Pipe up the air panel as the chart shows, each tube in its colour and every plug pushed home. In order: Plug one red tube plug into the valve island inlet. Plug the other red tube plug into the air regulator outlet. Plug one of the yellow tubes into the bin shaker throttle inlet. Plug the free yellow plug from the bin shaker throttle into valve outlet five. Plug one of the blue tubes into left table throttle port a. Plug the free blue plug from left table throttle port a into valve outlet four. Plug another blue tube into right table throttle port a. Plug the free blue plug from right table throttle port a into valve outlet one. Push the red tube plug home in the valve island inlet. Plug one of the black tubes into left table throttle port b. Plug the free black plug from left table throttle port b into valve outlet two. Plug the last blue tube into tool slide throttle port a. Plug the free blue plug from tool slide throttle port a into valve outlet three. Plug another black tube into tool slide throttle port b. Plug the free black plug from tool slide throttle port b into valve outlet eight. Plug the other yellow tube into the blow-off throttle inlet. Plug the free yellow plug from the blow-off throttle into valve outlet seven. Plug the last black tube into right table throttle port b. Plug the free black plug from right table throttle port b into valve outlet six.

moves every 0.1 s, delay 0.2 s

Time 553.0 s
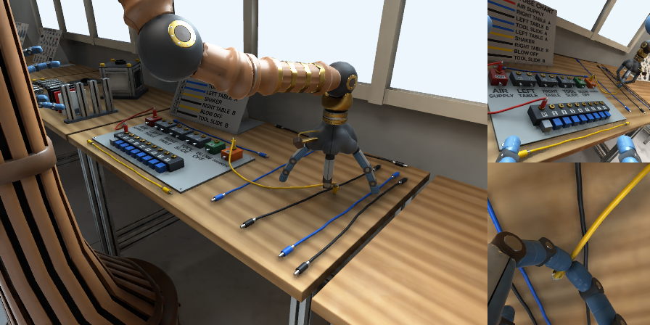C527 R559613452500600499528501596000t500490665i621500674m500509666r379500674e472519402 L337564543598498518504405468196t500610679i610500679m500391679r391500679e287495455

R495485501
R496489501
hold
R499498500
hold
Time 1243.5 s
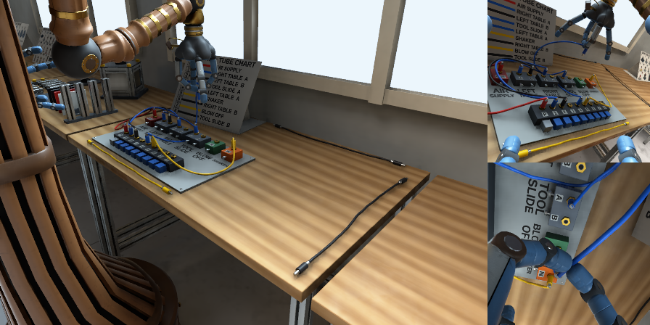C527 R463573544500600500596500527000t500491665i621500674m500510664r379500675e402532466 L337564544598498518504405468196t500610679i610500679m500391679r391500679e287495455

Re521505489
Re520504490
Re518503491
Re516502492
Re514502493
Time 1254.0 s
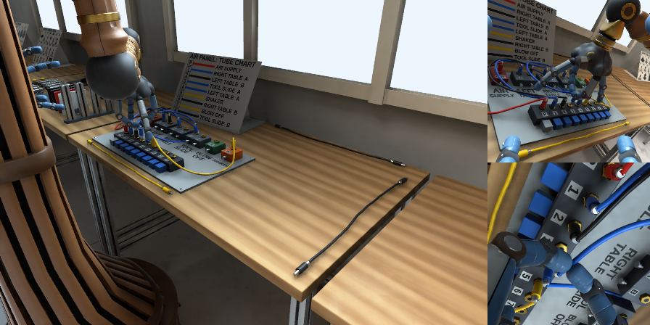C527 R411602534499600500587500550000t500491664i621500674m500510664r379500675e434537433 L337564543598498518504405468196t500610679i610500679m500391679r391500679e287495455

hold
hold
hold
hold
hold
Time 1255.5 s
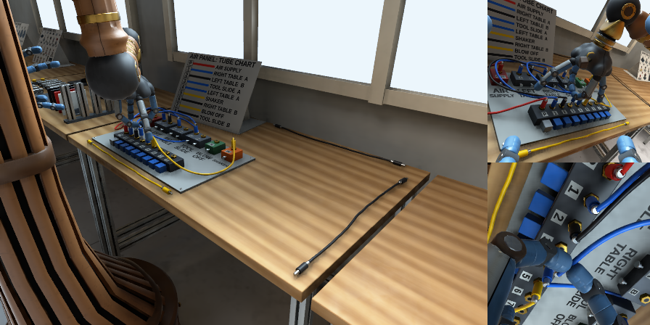C527 R411602534499600500587500550000t500491664i621500674m500510664r379500675e434537433 L337564543598498518504405468196t500610679i610500679m500391679r391500679e287495455

hold
hold
hold
hold
hold
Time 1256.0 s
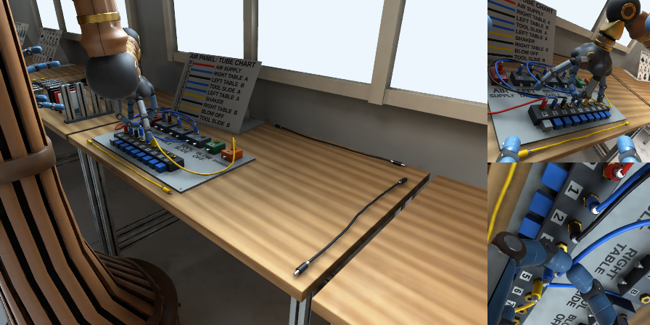C527 R411602534499600500587500550000t500491664i621500674m500510664r379500675e434537433 L337564543598498518504405468196t500610679i610500679m500391679r391500679e287495455

hold
hold
hold
hold
hold
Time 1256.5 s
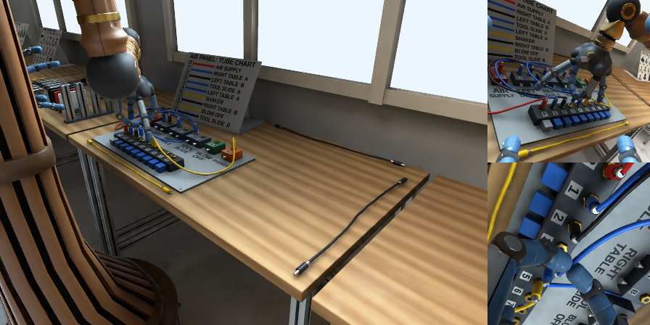C527 R411602534499600500587500550000t500491664i621500674m500510664r379500675e434537433 L337564543598498518504405468196t500610679i610500679m500391679r391500679e287495455

hold
R501501499
hold
R500501500
hold
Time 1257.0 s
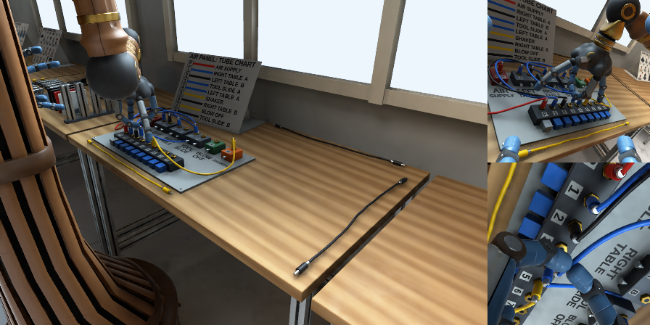C527 R411602534499600500587500550000t500491664i621500674m500510664r379500675e434537433 L337564543598498518504405468196t500610679i610500679m500391679r391500679e287495455

hold
hold
hold
hold
hold
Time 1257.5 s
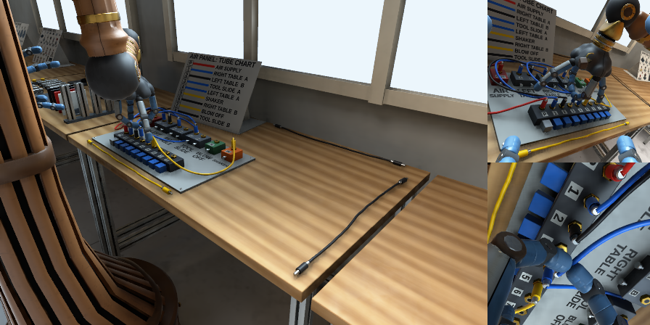C527 R411602534499600500587500550000t500491664i621500674m500510664r379500675e434537433 L337564543598498518504405468196t500610679i610500679m500391679r391500679e287495455

hold
hold
hold
hold
hold
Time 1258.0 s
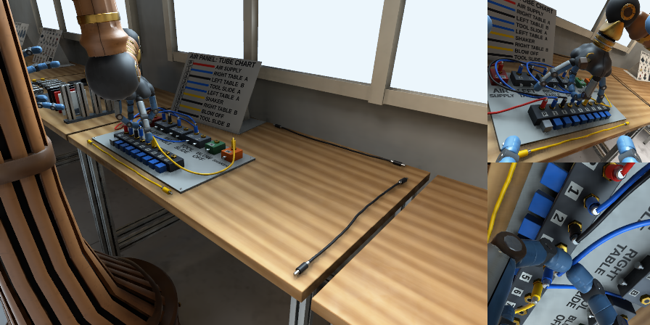C527 R411602534499600500587500550000t500491664i621500674m500510664r379500675e434537433 L337564543598498518504405468196t500610679i610500679m500391679r391500679e287495455

hold
hold
hold
hold
R500500499
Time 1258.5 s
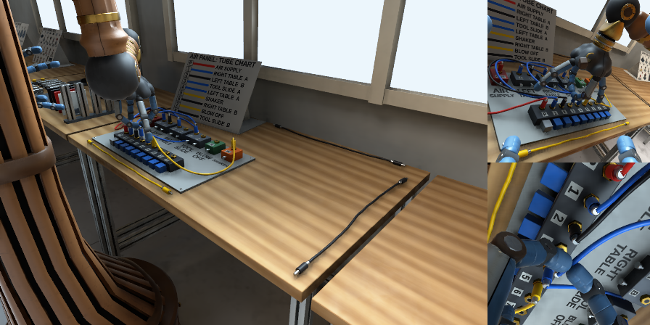C527 R411602534499600500587500550000t500491664i621500674m500510664r379500675e434537433 L337564543598498518504405468196t500610679i610500679m500391679r391500679e287495455

hold
hold
R501500500
hold
hold
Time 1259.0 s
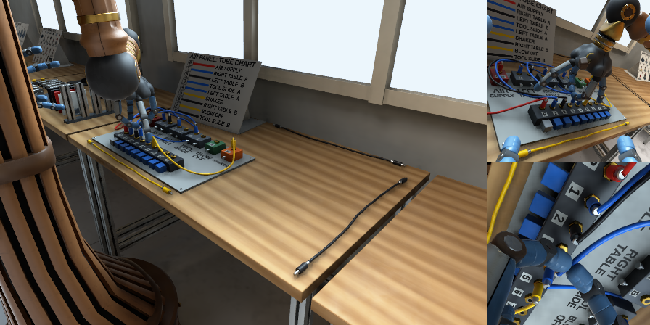C527 R411602534499600500587500550000t500491664i621500674m500510664r379500675e434537433 L337564543598498518504405468196t500610679i610500679m500391679r391500679e287495455

hold
hold
hold
hold
hold
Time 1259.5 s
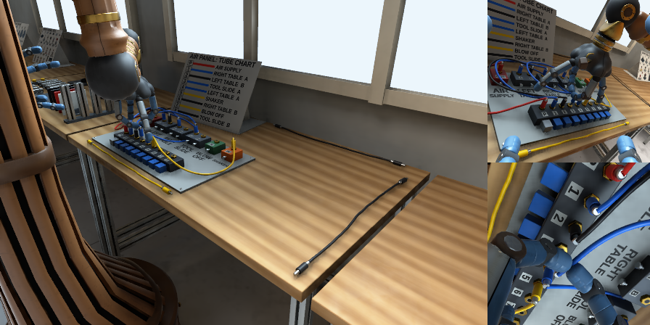C527 R411602534499600500587500550000t500491664i621500674m500510664r379500675e434537433 L337564543598498518504405468196t500610679i610500679m500391679r391500679e287495455

hold
hold
hold
R501500499
hold
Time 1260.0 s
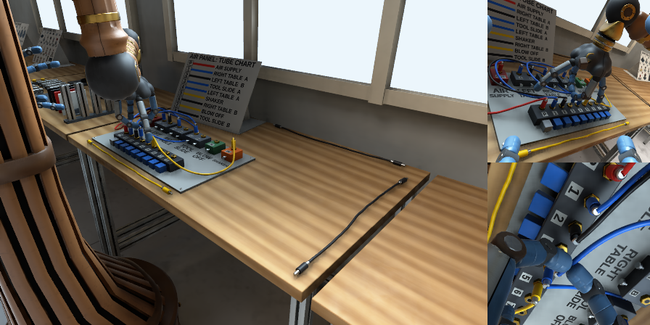C527 R411602534499600500587500550000t500491664i621500674m500510664r379500675e434537433 L337564543598498518504405468196t500610679i610500679m500391679r391500679e287495455

R501500500
hold
R501501501
hold
hold
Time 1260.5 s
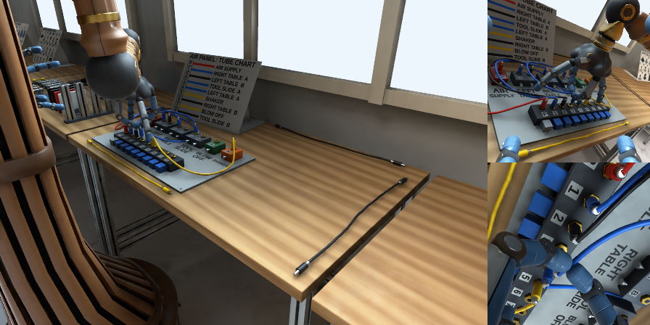C527 R411602534499600500587500550000t500491664i621500674m500510664r379500675e434537433 L337564543598498518504405468196t500610679i610500679m500391679r391500679e287495455

hold
hold
hold
hold
hold
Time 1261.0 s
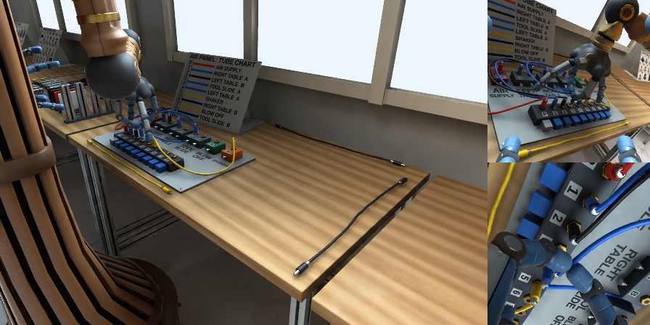C527 R411603534499600500587500550000t500491664i621500674m500510664r379500675e434537433 L337564543598498518504405468196t500610679i610500679m500391679r391500679e287495455

hold
hold
hold
hold
hold
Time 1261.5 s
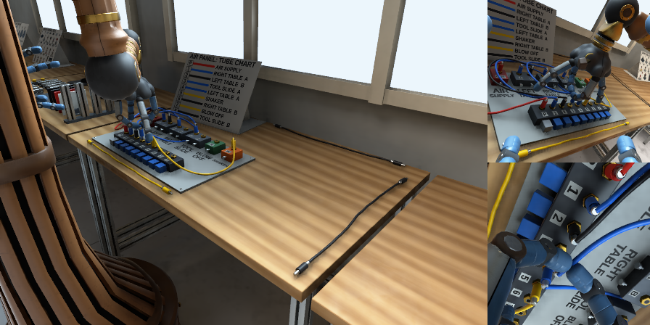C527 R411603534499600500587500550000t500491664i621500674m500510664r379500675e434537433 L337564543598498518504405468196t500610679i610500679m500391679r391500679e287495455

hold
hold
hold
R501501500
hold
R500502499
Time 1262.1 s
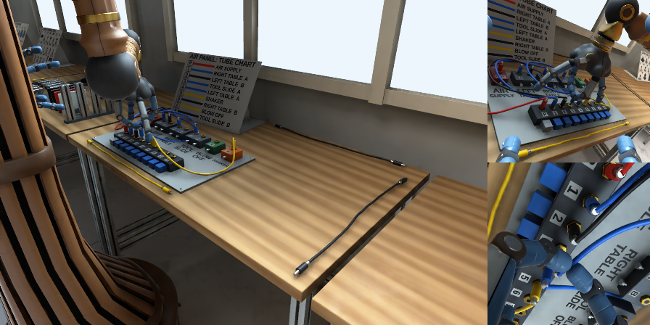C527 R411603534499600500587500550000t500491664i621500674m500510664r379500675e434537433 L337564543598498518504405468196t500610679i610500679m500391679r391500679e287495455

R500502499
R501502499
R501502500
Rt500505496
hold
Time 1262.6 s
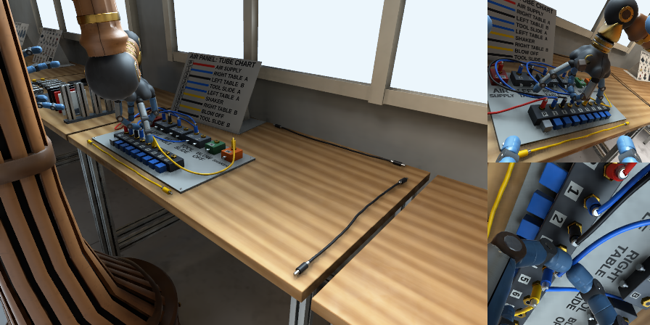C527 R411604534499600500587500550000t500491664i621500674m500510664r379500675e434537433 L337564543598498518504405468196t500610679i610500679m500391679r391500679e287495455

hold
R500501499t500507494i501500500m500490492r499500499
R500502499t500510492i499500501m500486489r501500500
R501503499i497500502r503500501
R501503499i496500502r504500502
R501503499i496500502r504500502
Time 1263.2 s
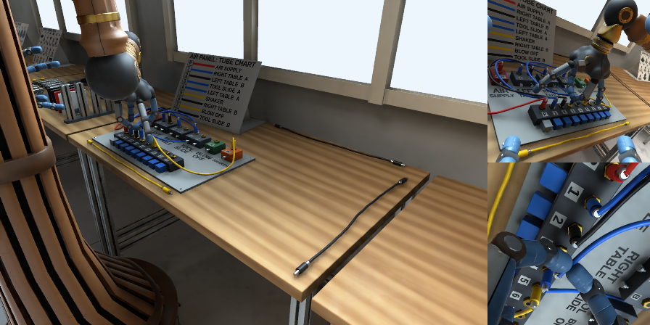C527 R411604534499600500587500550000t500492664i622500674m500509664r379500674e434537433 L337564543598498518504405468196t500610679i610500679m500391679r391500679e287495455

R501503499
R501503499r502500501
R501504498i498500501
R501504498
R502504499
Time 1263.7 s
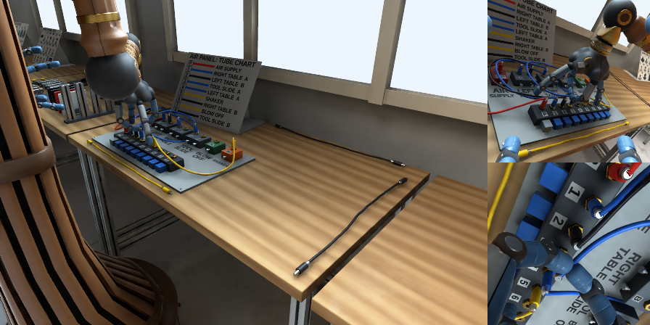C527 R411606534499600500587500550000t500492663i617500677m500509663r383500676e434537433 L337564543598498518504405468196t500610679i610500679m500391679r391500679e287495455

R502504499
hold
hold
R501502500
hold
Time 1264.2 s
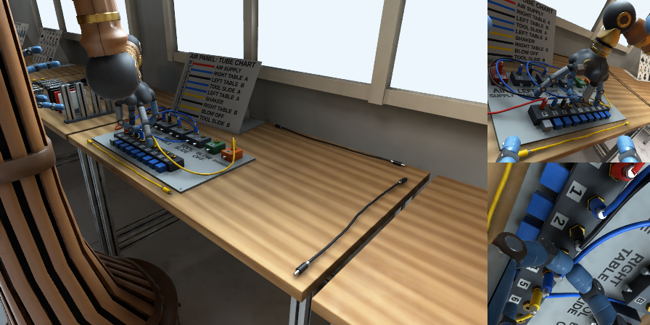C527 R411607533499600500587500550000t500492663i616500677m500509663r384500677e434537433 L337564543598498518504405468196t500610679i610500679m500391679r391500679e287495455

hold
R501501500t500508494m500488491
R501500500t500507495m500490493
R501499500t500506496m500491494
R501499500t500505496
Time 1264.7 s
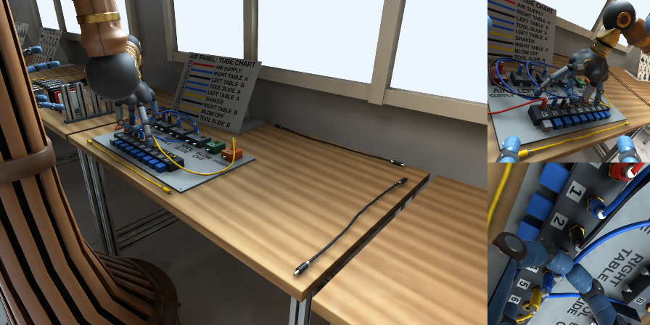C527 R411607533499600500587500550000t500492663i616500677m500509663r384500677e434537433 L337564543598498518504405468196t500610679i610500679m500391679r391500679e287495455

Rm500492495
Rt500505496
Rm500493495
hold
Rt500504497i501500499r499500500
R500500500t500501498i508500496m500496497r492500496
Rt500496499i517500491m500502499r480500489
Rt500493499i522500487m500506499r478500487
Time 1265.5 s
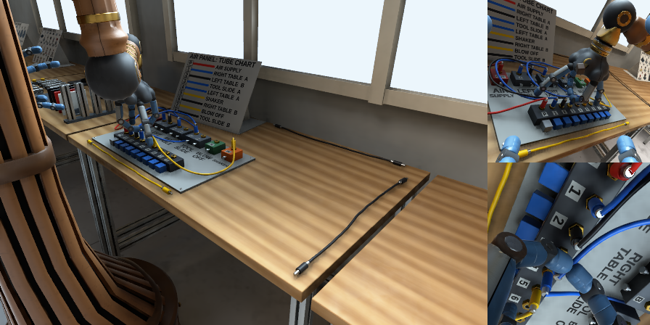C527 R411606534499600500587500550000t500492664i616500677m500509663r383500677e434537433 L337564543598498518504405468196t500610679i610500679m500391679r391500679e287495455

Rt500494499i519500487m500506499r481500487
Ri514500490m500506500r488500491
Ri509500492m500503500
Rm500501500
Rr495500496
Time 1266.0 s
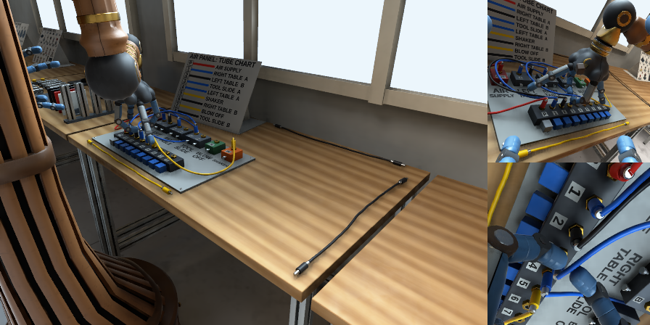C527 R411606534499600500587500550012t500484663i642500661m500516663r360500663e434537433 L337564543598498518504405468196t500610679i610500679m500391679r391500679e287495455

R501499500r495500496
R501498499t500501500r497500497
R501497499
R501496499r499500499
R500494500r497500497
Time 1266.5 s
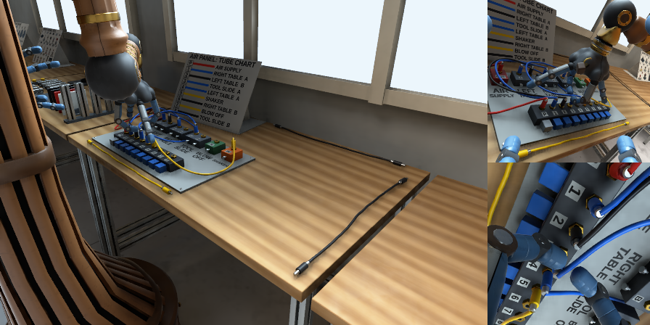C527 R411606534499600500587500550013t500484663i645500657m500516662r355500659e434537433 L337564543598498518504405468196t500610679i610500679m500391679r391500679e287495455

R500492500r496500496
R500493500
R500495500
R500497500r496500496
hold
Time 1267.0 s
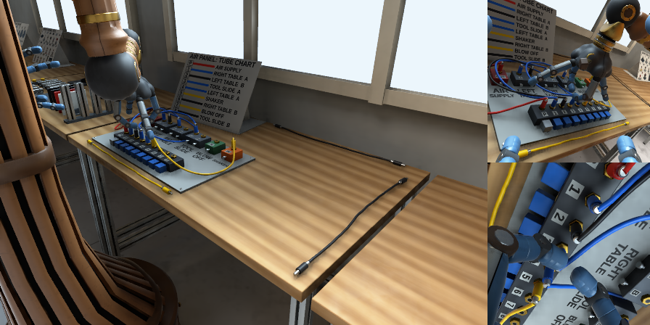C527 R411602534499600500586500550012t500485663i645500657m500516662r357500660e434537433 L337564543598498518504405468196t500610679i610500679m500391679r391500679e287495455

hold
R502500499t500503500m500498500r497500497
R502499497t500505500m500496500
R502499496t500505500m500496500
R502500496t500505500m500495500
R502500496t500505500m500495500
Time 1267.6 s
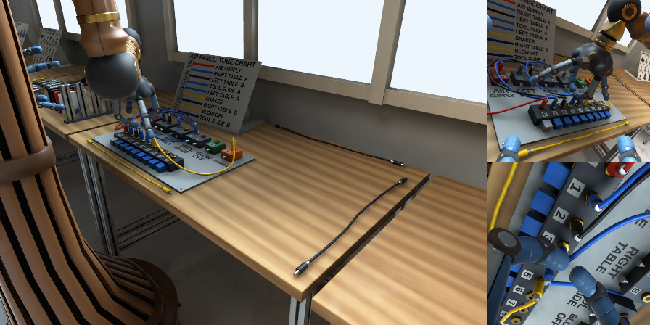C527 R411602533499600500587500550007t500488663i645500657m500514663r357500661e434537432 L337564543598498518504405468196t500610679i610500679m500391679r391500679e287495455

R502500496t500504500m500495500
R502500497m500495500
R501500498t500501499i499500501m500497498r497500497
Rt500504497i496500504m500494496r501500500
R501500499i493500506m500494495r504500503
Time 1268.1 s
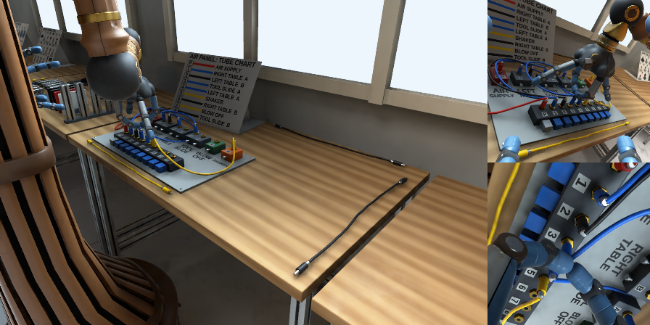C527 R412602531499600500587500550000t500493664i645500657m500509664r358500661e436536431 L337564543598498518504405468196t500610679i610500679m500391679r391500679e287495455

Ri492500506r505500504
Rt500504497i492500506r504500503
Ri492500506
R500500499i492500505r501500500
R500501499i492500505
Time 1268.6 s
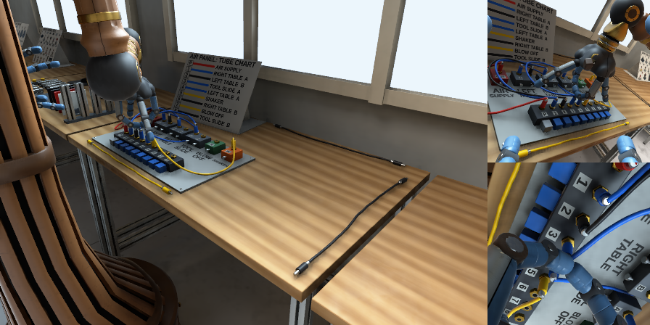C527 R412602531499600500587500550000t500493663i636500665m500509663r368500669e436536430 L337564543598498518504405468196t500610679i610500679m500391679r391500679e287495455

R500502499i492500505r498500499
R501503499i494500504
R501504499i494500504
R500504499i495500503
R500504499
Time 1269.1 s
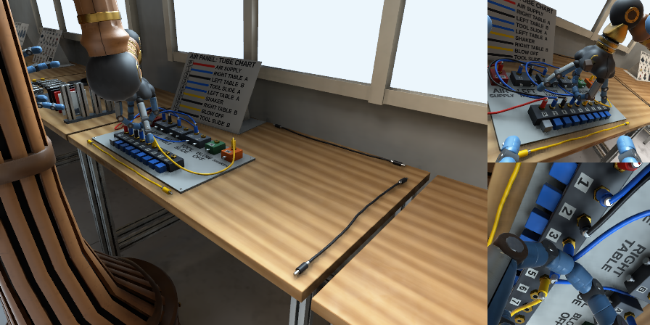C527 R412603531499600500587500550000t500493663i625500672m500509663r371500671e436536430 L337564543598498518504405468196t500610679i610500679m500391679r391500679e287495455

R501505499
R501506499
R501506499
R501507499
R501507499
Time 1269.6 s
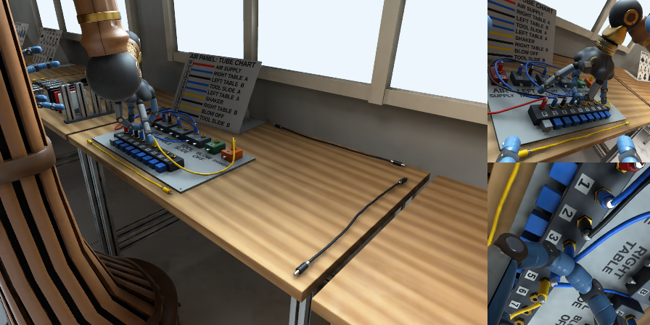C527 R412604531499600500587500550000t500494662i621500674m500508662r370500670e436536430 L337564543598498518504405468196t500610679i610500679m500391679r391500679e287495455

R501507499
R501506499
R501506499
R501507499
hold
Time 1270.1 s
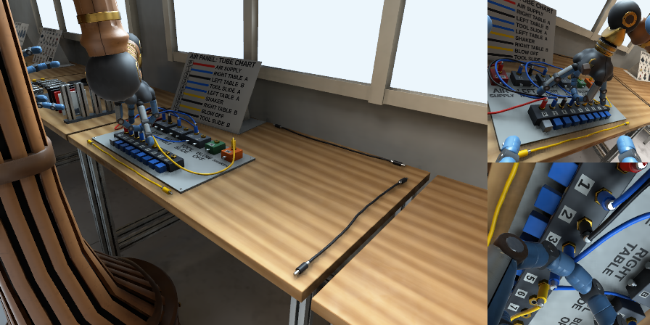C527 R412605531499600500587500550000t500494661i621500674m500508661r370500670e436536430 L337564543598498518504405468196t500610679i610500679m500391679r391500679e287495455

R501508498
hold
R502507498
hold
hold
R501504498
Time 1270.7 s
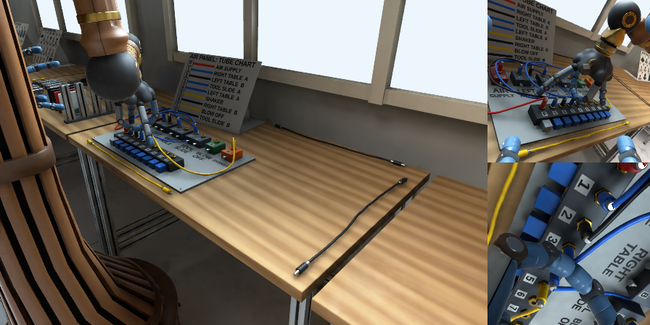C527 R412605531499600501587500550000t500495660i621500674m500508660r370500670e436536430 L337564543598498518504405468196t500610679i610500679m500391679r391500679e287495455

R501501498
R501497498
R501492499
R501489500
R500489500
R500491500
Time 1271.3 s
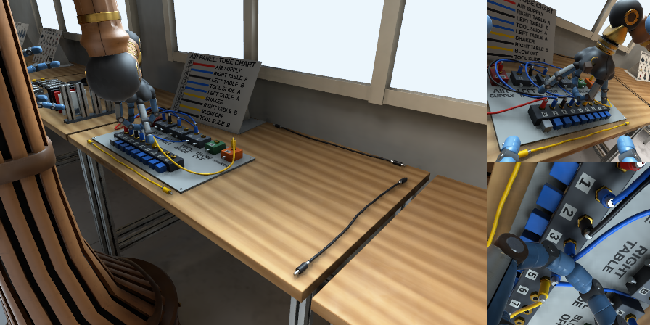C527 R412603530499600500586500550000t500494662i621500674m500508662r370500670e436536430 L337564543598498518504405468196t500610679i610500679m500391679r391500679e287495455

R500494500
hold
hold
hold
R504494499500498500500t500502498i502500499m500497497r497500497
R507488499500496500500t500496500i511500493m500502499r491500493e505500500
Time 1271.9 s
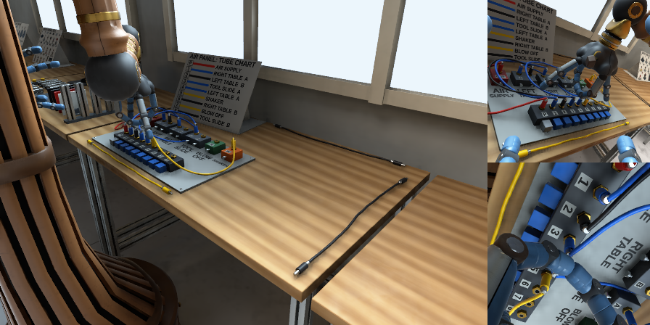C527 R412599531499600500587500550000t500494662i621500674m500508662r370500670e435536430 L337564543598498518504405468196t500610679i610500679m500391679r391500679e287495455

R511483497500494500500t500490500i516500490m500508500
R514482495500492500500t500489501i516500489m500509501r483500486
R518486493500491500500i514500489
R520491492499490500500i511500491
R523495489499488500500i507500494r497500497
